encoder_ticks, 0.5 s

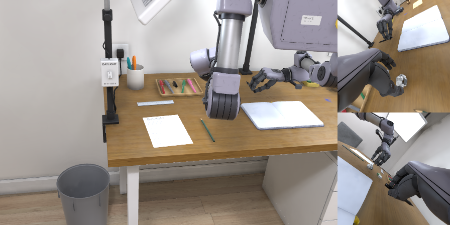R joints 18 -5 67 73 -94 -100, 434 11 794, -4 67 -74, -15 73 66, 5, tips 15 36 125, 21 56 125, 5 56 125, -12 43 56, -28 40 51. L joints -28 2 130 26 -74 -42, 286 204 803, 0 0 -100, -74 68 0, 61, tips 15 -9 124, 24 -85 125, 5 -85 125, -11 -40 66, -27 -38 59. Torso joints 566. Base. Camera -1018 391 1479, 87 0 -50, 3 -100 5
2252,1991,2807,2884,976,905,5,15,36,125,21,56,125,5,56,125,-12,43,56,-28,40,51,1730,2072,3525,2346,1206,1569,61,15,-9,124,24,-85,125,5,-85,125,-11,-40,66,-27,-38,59,566,0,0,2048

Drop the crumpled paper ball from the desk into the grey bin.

2252,1991,2807,2884,976,905,0,16,45,122,21,52,124,5,51,123,-12,42,57,-27,40,51,1730,2069,3517,2346,1212,1563,62,15,-8,124,24,-85,125,5,-85,125,-11,-40,66,-27,-38,59,566,0,0,2048
